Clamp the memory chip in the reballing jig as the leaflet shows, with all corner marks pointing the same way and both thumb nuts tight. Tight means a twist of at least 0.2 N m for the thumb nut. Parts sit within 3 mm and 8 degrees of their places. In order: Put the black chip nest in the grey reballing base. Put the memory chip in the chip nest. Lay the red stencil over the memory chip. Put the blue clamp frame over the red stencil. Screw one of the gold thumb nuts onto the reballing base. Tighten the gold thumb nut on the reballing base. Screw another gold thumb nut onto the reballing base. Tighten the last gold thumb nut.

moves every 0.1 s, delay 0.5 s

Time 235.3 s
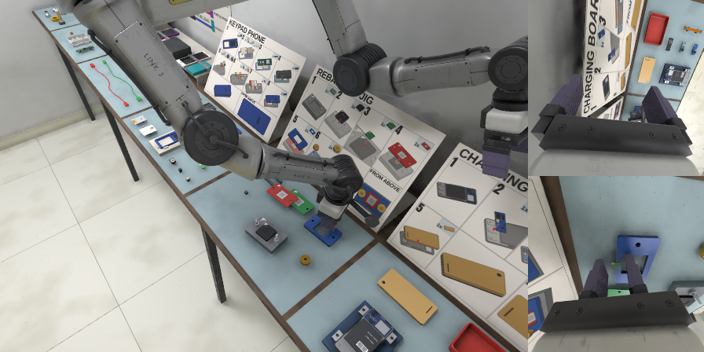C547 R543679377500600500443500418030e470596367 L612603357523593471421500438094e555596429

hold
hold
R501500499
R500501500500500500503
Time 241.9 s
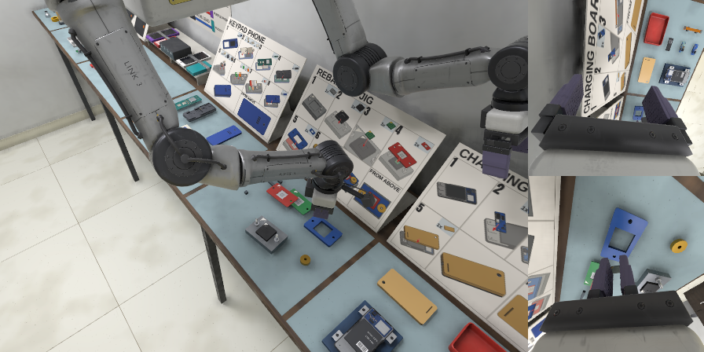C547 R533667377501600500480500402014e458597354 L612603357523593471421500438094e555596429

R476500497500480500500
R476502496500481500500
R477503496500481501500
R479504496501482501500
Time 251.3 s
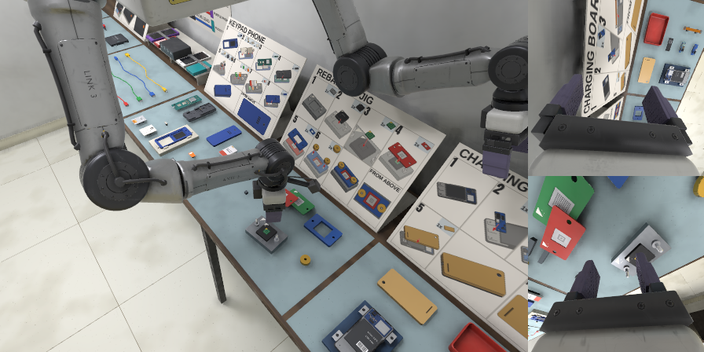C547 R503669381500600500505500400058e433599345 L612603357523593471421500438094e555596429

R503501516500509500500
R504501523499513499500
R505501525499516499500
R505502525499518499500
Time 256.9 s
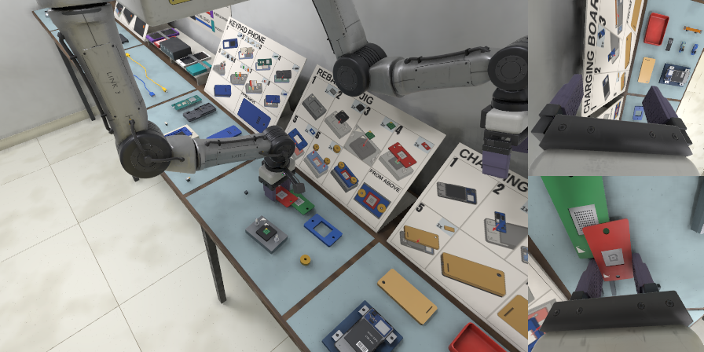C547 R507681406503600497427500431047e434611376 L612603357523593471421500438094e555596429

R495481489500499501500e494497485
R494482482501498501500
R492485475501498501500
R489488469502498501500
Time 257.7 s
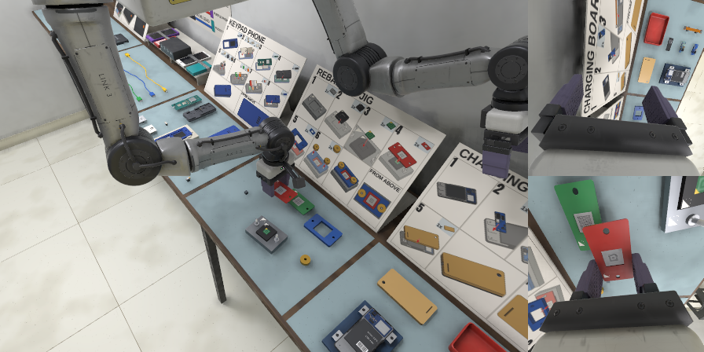C547 R505669398503600498429500430047e430609367 L612603357523593471421500438094e555596429

R490504470e490492481
R492505476500500501500
R494505481
R496503489
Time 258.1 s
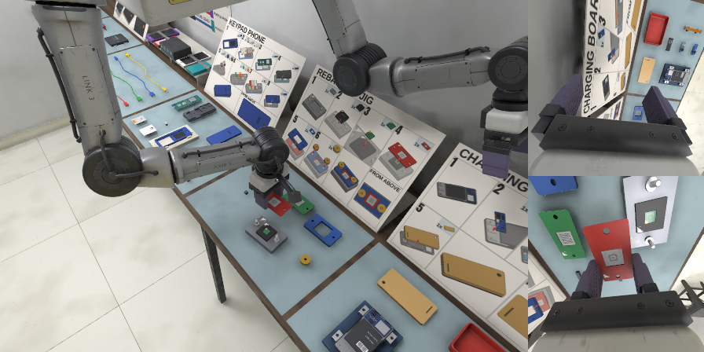C547 R500667384501600500431500428047e423606358 L612603357523593471421500438094e555596429

hold
hold
hold
hold
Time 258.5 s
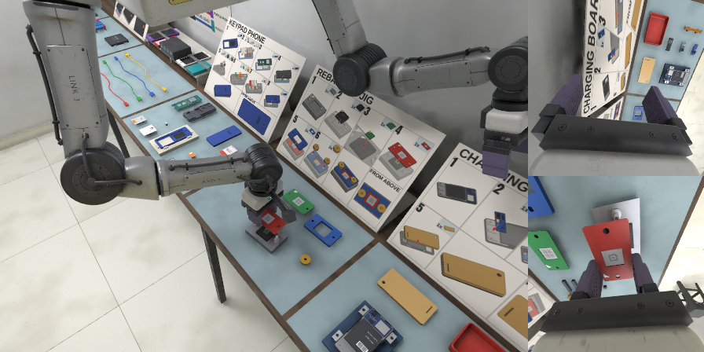C547 R496669374500600500431500428047e420604352 L612603357523593471421500438094e555596429

hold
hold
R500503500
R500506499
R500507499
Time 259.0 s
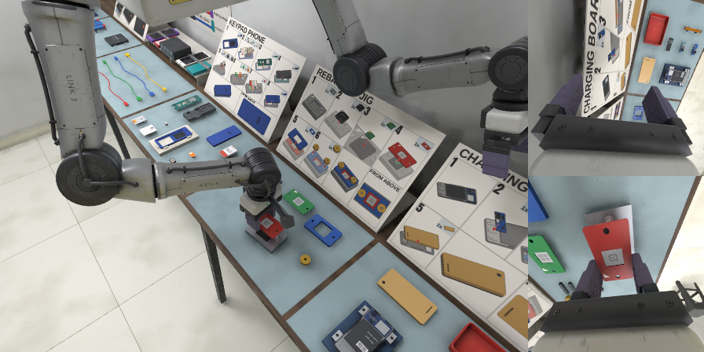C547 R496669372500600500431500428047e419603351 L612603357523593471421500438094e555596429

R499506500
hold
hold
hold
hold
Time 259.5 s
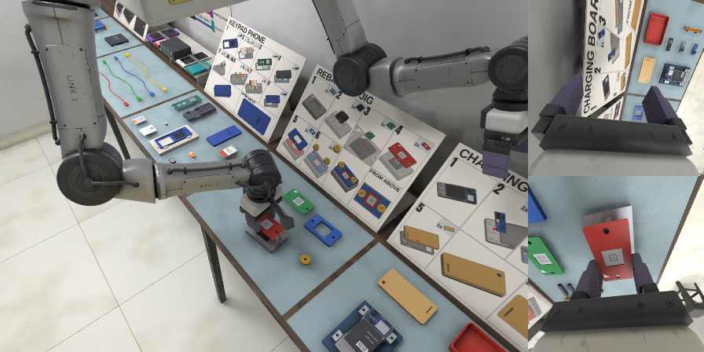C547 R496671372500600500431500428047e419604352 L612603357523593471421500438094e555596429

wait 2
R501500499
hold
R501501500
R500501500
R499502500
hold
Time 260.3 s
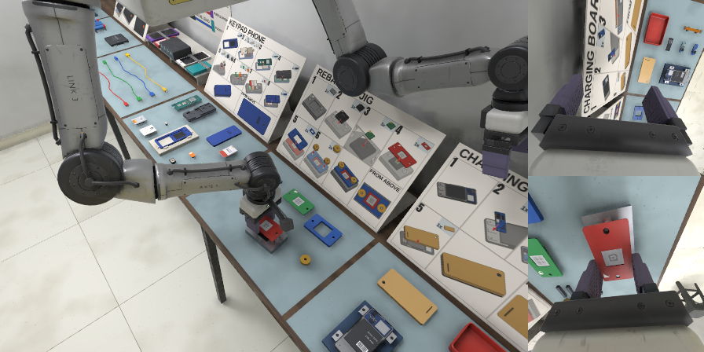C547 R495672372500600500431500428047e419604352 L612603357523593471421500438094e555596429

R500501500
R501501500
R501502500
R500502500
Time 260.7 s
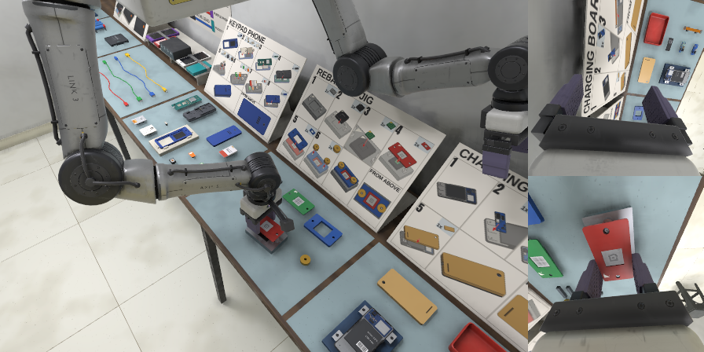C547 R496673372500600500431500428047e420604352 L612603357523593471421500438094e555596429

R500503500
R500503500
R500503500
R500503500
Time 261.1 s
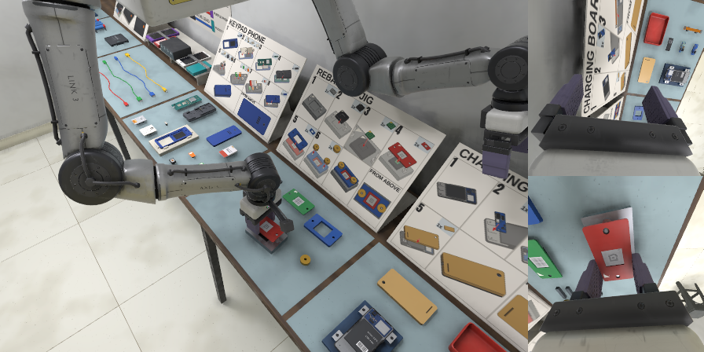C547 R496673372500600500431500428047e420604352 L612603357523593471421500438094e555596429

R500503500
R500503500
R499503500
R499503500
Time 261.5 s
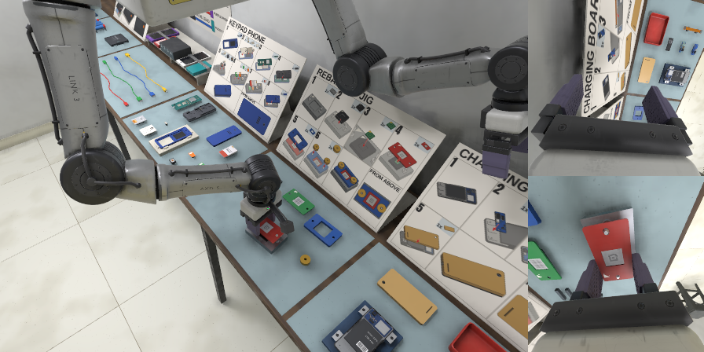C547 R496674372500600500431500428047e420604353 L612603357523593471421500438094e555596429

hold
R500502500
R500503500
R500503500
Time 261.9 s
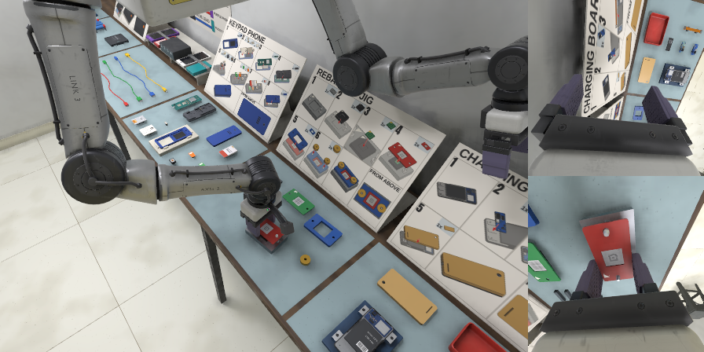C547 R496675372500600500431500428047e420604353 L612603357523593471421500438094e555596429

R500502500
R500502500
hold
R500501500
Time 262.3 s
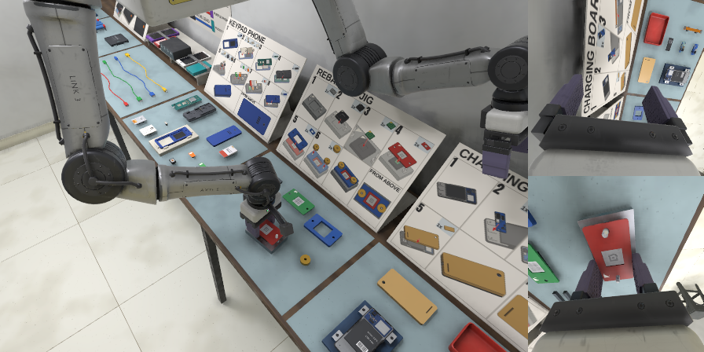C547 R496677372500600500431500428047e420605353 L612603357523593471421500438094e555596429

R500501500
hold
hold
R500501500
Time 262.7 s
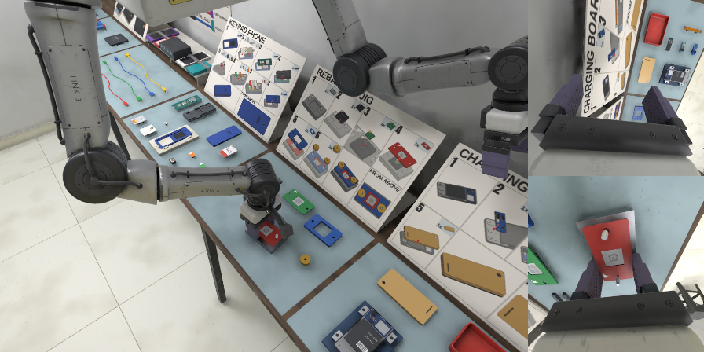C547 R495678372500600500431500428047e420605354 L612603357523593471421500438094e555596429

hold
R500500500
hold
hold
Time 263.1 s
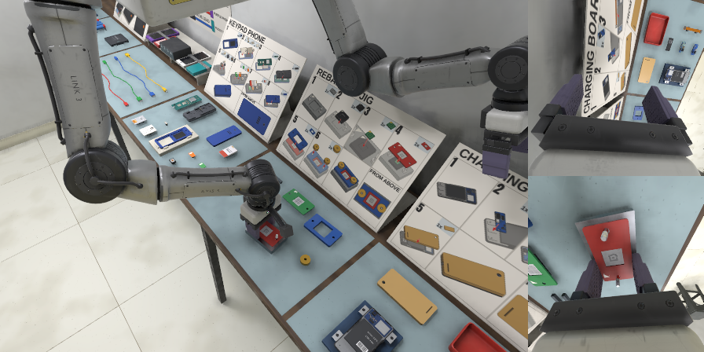C547 R495678372500600500431500428047e420605354 L612603357523593471421500438094e555596429

hold
hold
hold
R500500500500500500521
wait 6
R500496500
R500490500
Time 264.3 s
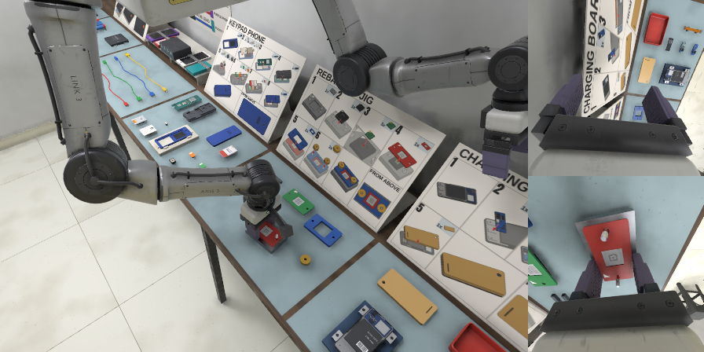C547 R495678372500600500431500428058e420605354 L612603357523593471421500438094e555596429

R500485499
R500484499
R500489499
R500495500
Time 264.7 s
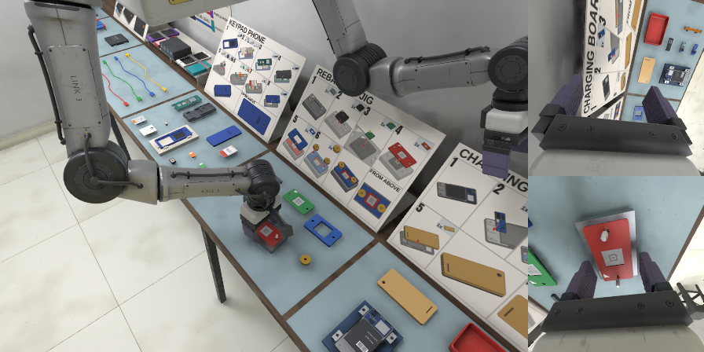C547 R495677372500600500431500428068e420605354 L612603357523593471421500438094e555596429

hold
hold
R501500500
R504497501
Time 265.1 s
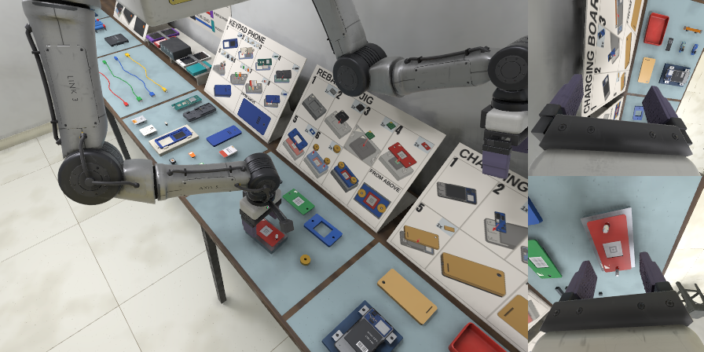C547 R495672372500600500431500428068e419604352 L612603357523593471421500438094e555596429

R509495501
R516494502500501500500
R522495502
R529496502500502500500
R534498502
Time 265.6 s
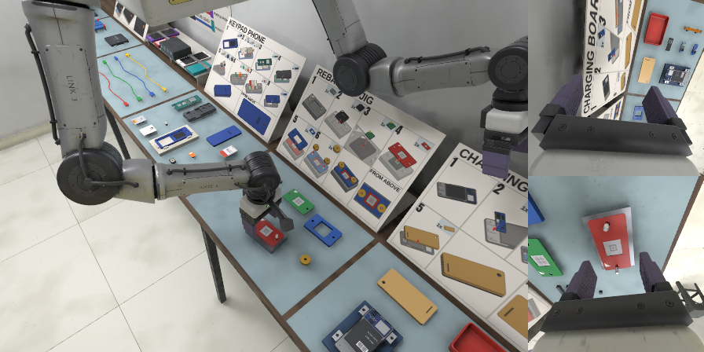C547 R496671372500600500431500428068e419604352 L612603357523593471421500438094e555596429

R538501503500501500500
R540504503500501500500
R540507504500502500500
R538508504e539495512
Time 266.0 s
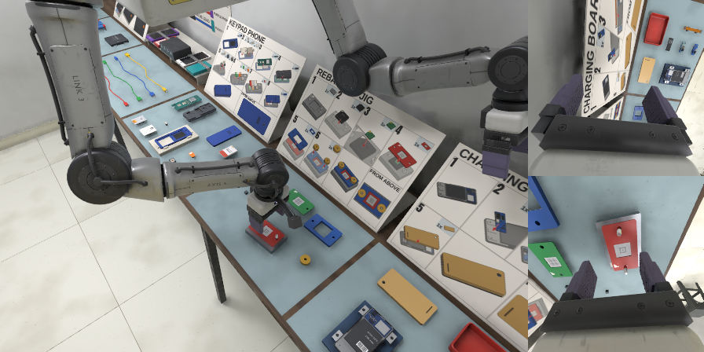C547 R503669373500600500430500428068e427605354 L612603357523593471421500438094e555596429

R533509505500501499500
R527511504500501499500
R520512504
R515511503500501500500
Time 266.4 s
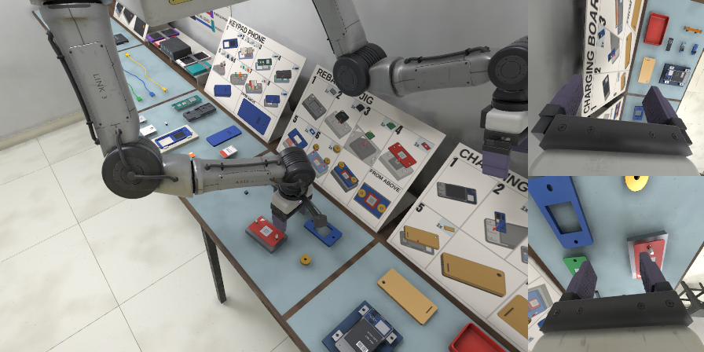C547 R518670374499600500429500430068e443604359 L612603357523593471421500438094e555596429

R508506501
R503502500
hold
hold
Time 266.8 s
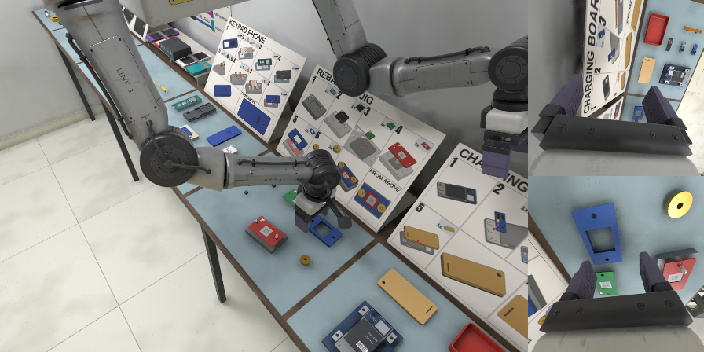C547 R531675376500600501427500431068e456602364 L612603357523593471421500438094e555596429

hold
R499503500
R499505500
R500506500
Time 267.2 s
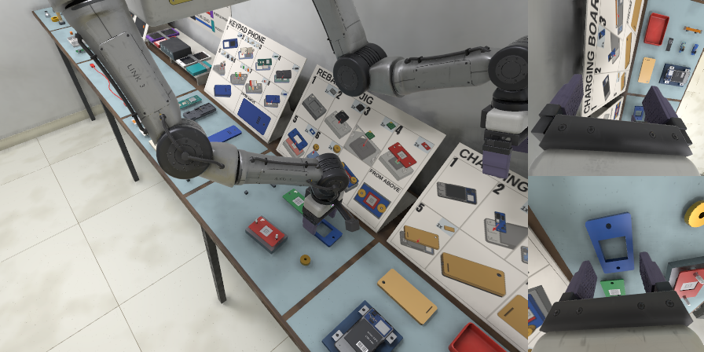C547 R534677376500600501427500432068e459602366 L612603357523593471421500438094e555596429

R500506500
R500507500
R499508500
R500507500
R500505500
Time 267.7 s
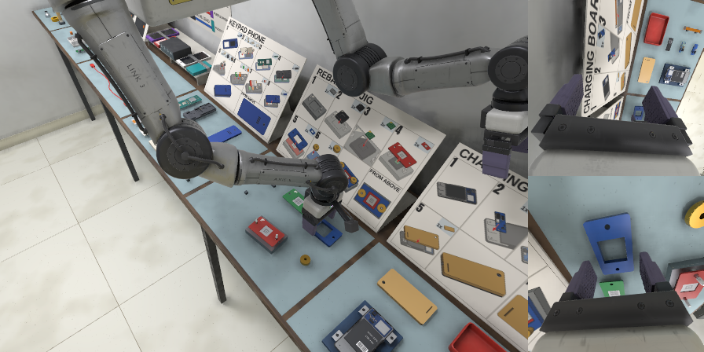C547 R534678376500600501427500432068e459602366 L612603357523593471421500438094e555596429

R500502500
hold
R499500500500500500494
R500500500
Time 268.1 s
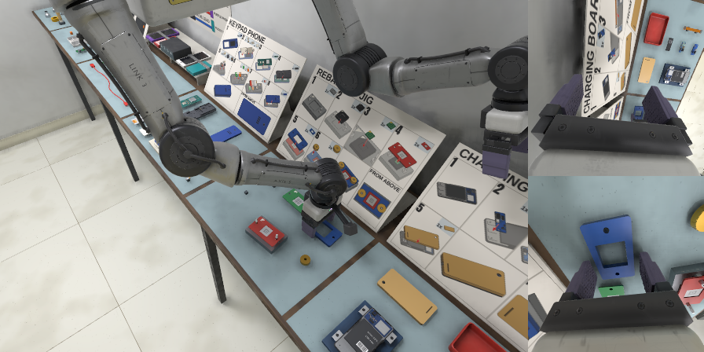C547 R534681376500600501427500432068e460602368 L612603357523593471421500438094e555596429

hold
R501500500500500500494
hold
R500500500500500500494
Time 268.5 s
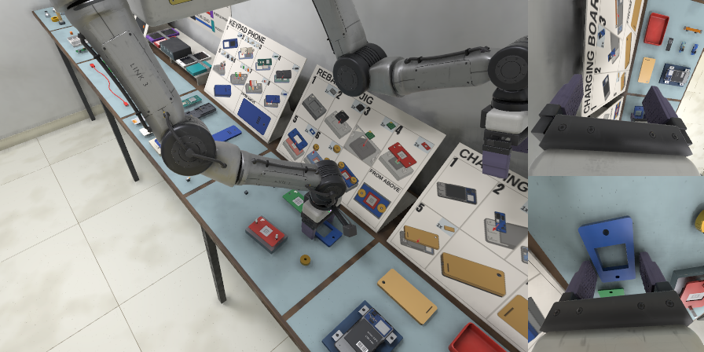C547 R534682376500600501427500432068e460602368 L612603357523593471421500438094e555596429

hold
R499500499500500500494
hold
hold
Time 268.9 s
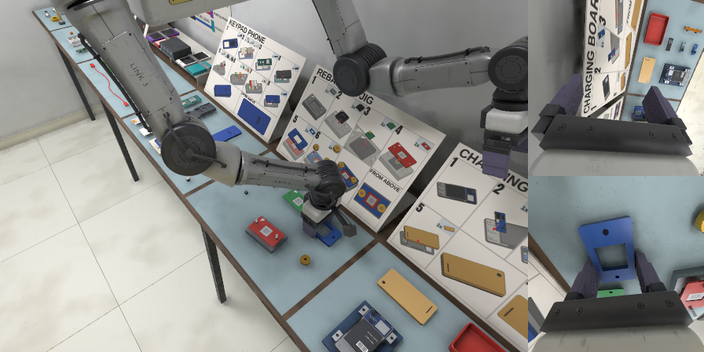C547 R534682376500600501427500432059e460601368 L612603357523593471421500438094e555596429

hold
hold
hold
hold
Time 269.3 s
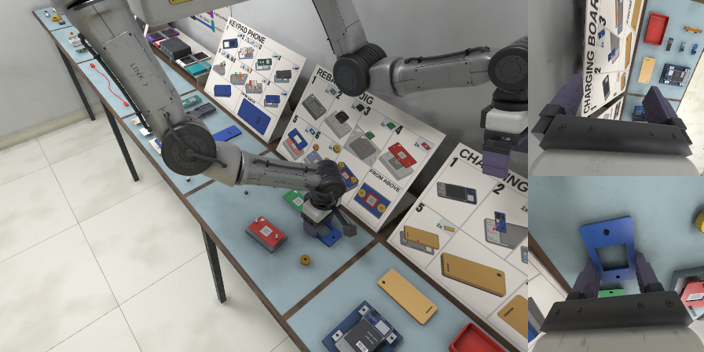C547 R534682376500600501427500432055e460602368 L612603357523593471421500438094e555596429

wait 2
R500498500
R500495500
R499489500
R498484500
R494480500
R490479499e484501486
R484481499500499500500
R479483497500498500500
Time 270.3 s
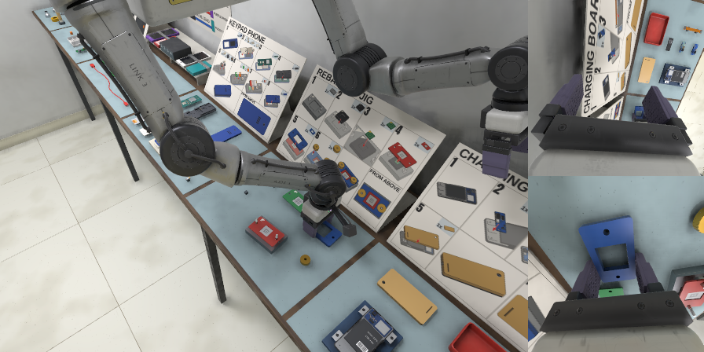C547 R534680376500600501427500432055e459602367 L612603357523593471421500438094e555596429

R472486497500498500500
R468488497500498500500
R465492497500498500500
R465495497500498501500
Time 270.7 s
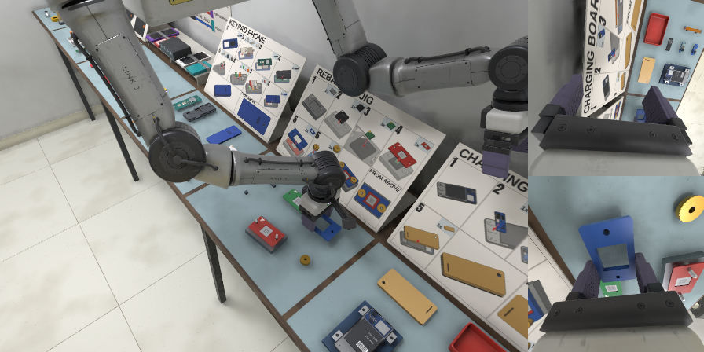C547 R531673376500600500427500432055e452603362 L612603357523593471421500438094e555596429

R464498497500498501500
R466500496500498500500
R468503496e471498490
R472504497
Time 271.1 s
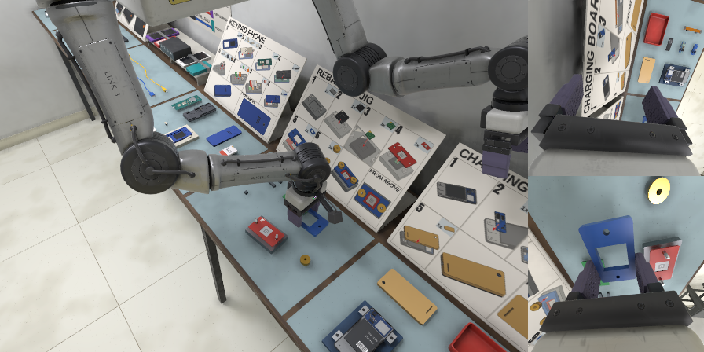C547 R517666375501600500429501429055e439604356 L612603357523593471421500438094e555596429

R478504497
R484504496
R491502497
hold
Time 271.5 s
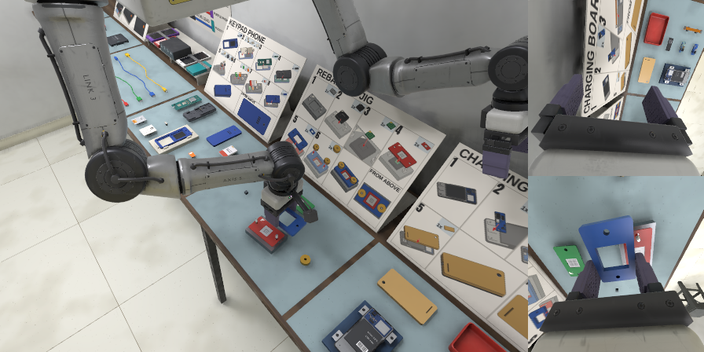C547 R505666373500600500431500427055e426604352 L612603357523593471421500438094e555596429

hold
hold
hold
hold
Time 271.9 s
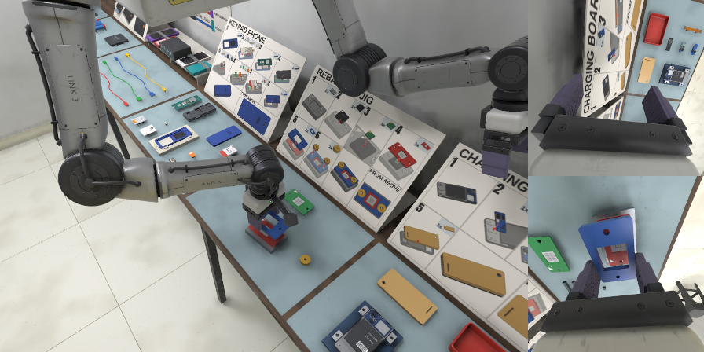C547 R496668372500600500431500427055e419603351 L612603357523593471421500438094e555596429

hold
R500503500
R500506500
R500507501
R500506501
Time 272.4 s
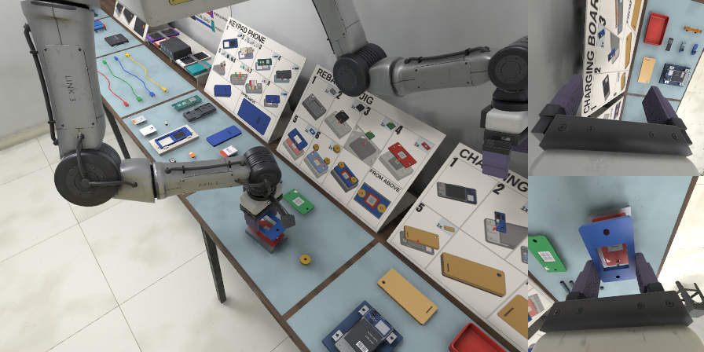C547 R496668372500600500431500427055e419603351 L612603357523593471421500438094e555596429

R500504500
R500502500
hold
hold
hold
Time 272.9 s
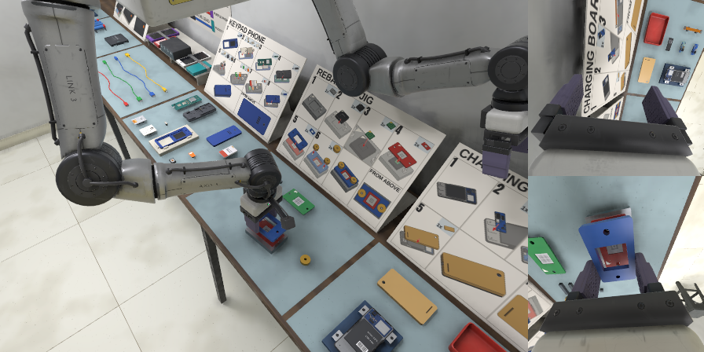C547 R496670372500600500431500427055e419604352 L612603357523593471421500438094e555596429

hold
R499500500
hold
R499500500
hold
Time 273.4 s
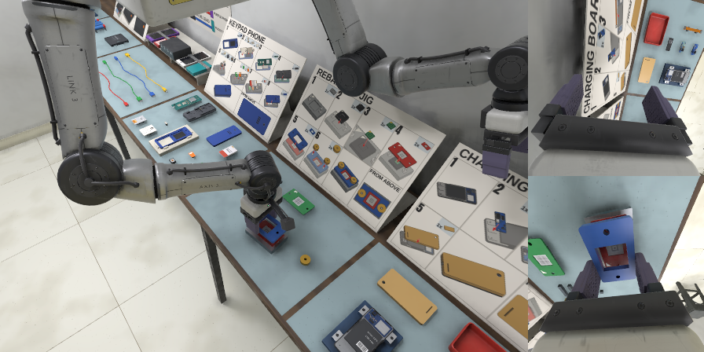C547 R496671372500600500431500427055e419604352 L612603357523593471421500438094e555596429

R500501500
hold
R500502500
R500502500
hold
R500501500
R500502500
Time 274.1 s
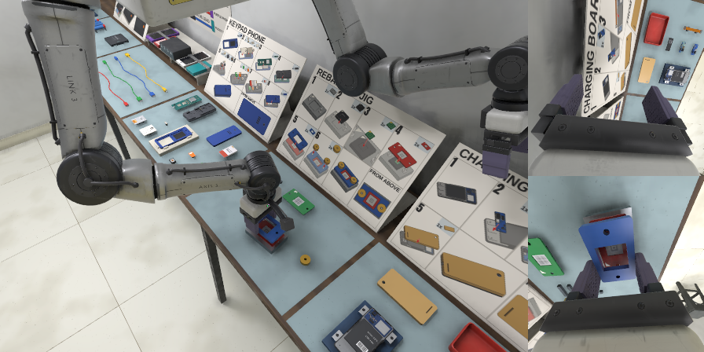C547 R496671372500600500431500427055e419604352 L612603357523593471421500438094e555596429

R500502500
R500502500
R500503500
R500503500
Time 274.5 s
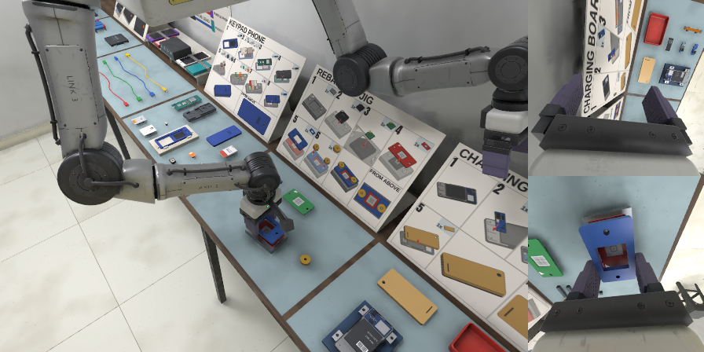C547 R496672372500600500431500427055e419604352 L612603357523593471421500438094e555596429

R500503500
R500503500
R500503500
R500503500
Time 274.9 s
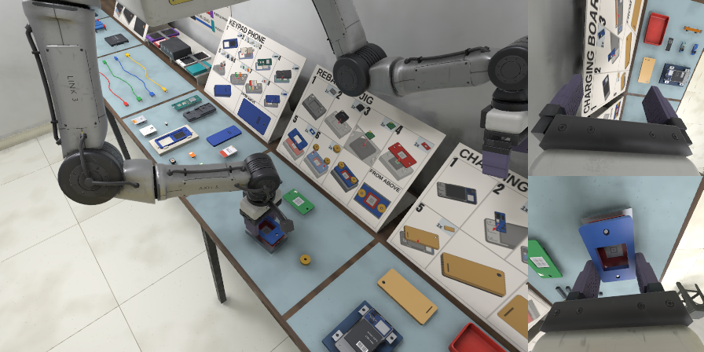C547 R496673372500600500431500427055e419604353 L612603357523593471421500438094e555596429

R500503500
R500503500
R500502500
R500502500
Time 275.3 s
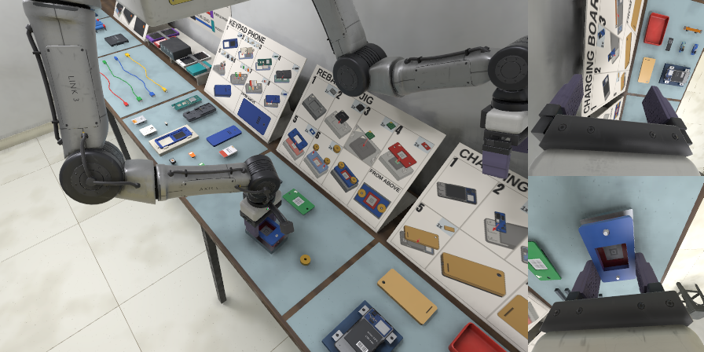C547 R496674372500600500431500427055e420604353 L612603357523593471421500438094e555596429

hold
R499501500
R500500500
hold
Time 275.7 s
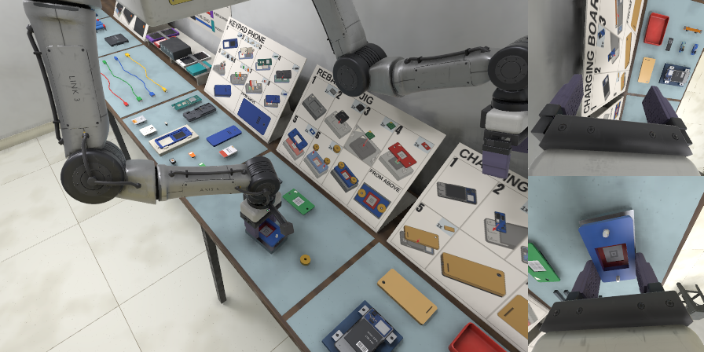C547 R496676372500600500431500427055e420605353 L612603357523593471421500438094e555596429

hold
hold
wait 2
R499500500500500500514
R499500500500500500511
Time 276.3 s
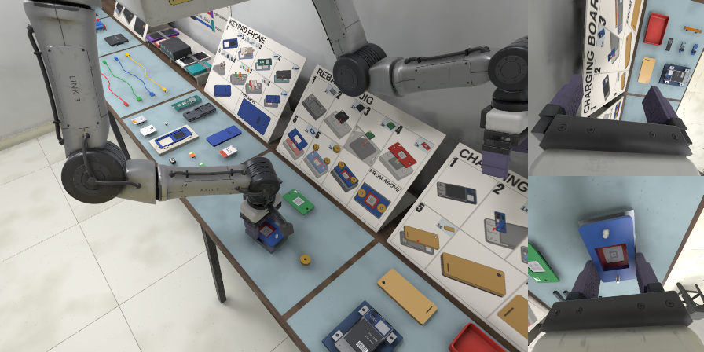C547 R496676372500600500431500427055e420605354 L612603357523593471421500438094e555596429

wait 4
R500499500
R500495500
R500490499
R501487499
R501488499
